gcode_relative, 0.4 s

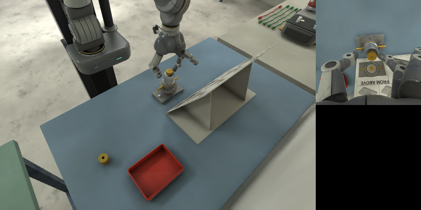R 453 186 147, -2 1 -100, 8 100 0, 56, tips 0 -41 176, 30 123 158, 0 38 178, -30 124 157. Camera 878 -165 631, -49 35 -80, 57 82 1

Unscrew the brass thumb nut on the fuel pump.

G91 G1 X0.0 Y-0.1 Z0.0 A0.0 B0.0 C-10.9 S55.6
